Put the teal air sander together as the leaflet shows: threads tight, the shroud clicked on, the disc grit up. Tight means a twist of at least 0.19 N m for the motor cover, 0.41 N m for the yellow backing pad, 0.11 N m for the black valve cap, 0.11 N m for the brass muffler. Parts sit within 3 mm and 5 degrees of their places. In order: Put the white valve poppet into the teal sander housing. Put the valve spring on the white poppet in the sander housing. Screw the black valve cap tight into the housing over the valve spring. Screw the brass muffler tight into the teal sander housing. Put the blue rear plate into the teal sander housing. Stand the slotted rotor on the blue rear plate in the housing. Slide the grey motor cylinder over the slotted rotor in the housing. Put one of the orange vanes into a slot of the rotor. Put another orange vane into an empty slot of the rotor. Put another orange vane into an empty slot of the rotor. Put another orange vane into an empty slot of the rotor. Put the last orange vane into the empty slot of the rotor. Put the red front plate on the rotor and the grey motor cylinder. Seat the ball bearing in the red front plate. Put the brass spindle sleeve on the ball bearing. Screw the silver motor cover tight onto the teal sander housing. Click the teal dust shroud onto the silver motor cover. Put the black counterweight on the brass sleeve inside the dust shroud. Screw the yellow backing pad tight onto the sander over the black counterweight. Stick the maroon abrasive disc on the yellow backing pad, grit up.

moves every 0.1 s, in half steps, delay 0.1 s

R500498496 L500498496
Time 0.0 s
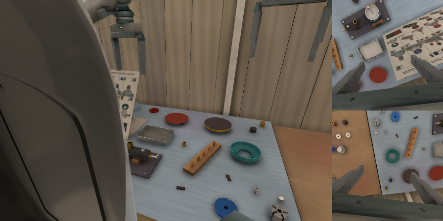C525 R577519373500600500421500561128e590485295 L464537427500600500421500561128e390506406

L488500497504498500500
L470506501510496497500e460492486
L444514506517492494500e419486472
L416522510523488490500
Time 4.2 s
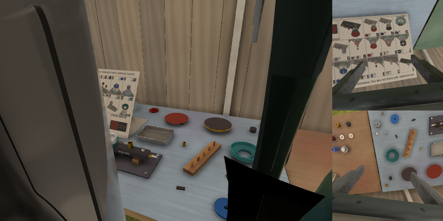C525 R577507373500600500421500561128e590474296 L391544435510574567403493523128e317510340

R501438498e496440505 L501436498e502438505
R499436497e496440505 L501436498e502438505
R499436497e496440505 L500436496e502438505
R500436496e497440503 L500434496e500438504
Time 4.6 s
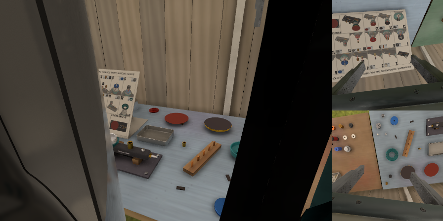C525 R577498373500600500421500561128e589464296 L392534435510574567403493523128e317501340

R501440496e499442504 L500438496e500440504
R501436496e497440503 L501436498e502438505
R501438496e499440504 L501438498e502438505
R500436496e497438503 L501434498e502436505
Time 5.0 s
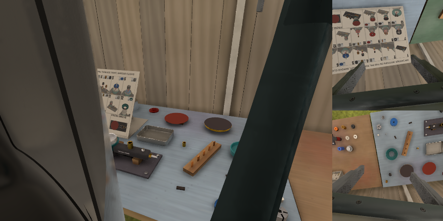C525 R577488373500600500421500561128e589455296 L391525435510574567403492523128e317492340

R500438496e497440503 L500436496e502438505
R500440496e497442503 L500438496e500440504
R500440496e497444503 L500440496e500442504
R500442496e497444503 L501440496e502442505
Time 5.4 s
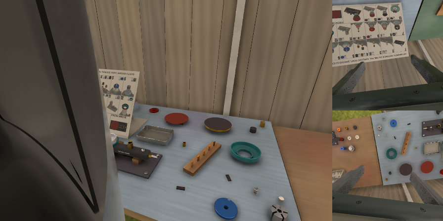C525 R577479373500600500421500561128e589446296 L391516435510574567403492523128e317482340

R501446496e499448504 L501446496e500442504
R501456496e501452503 L501454496e501444503
R501470496 L500468496
hold
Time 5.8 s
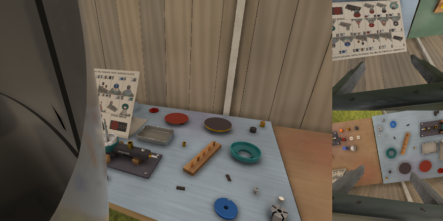C525 R577471373500600500421500561128e590437296 L392508435510574567403493523128e317474340

R500492496
R500494496
L501496498
hold
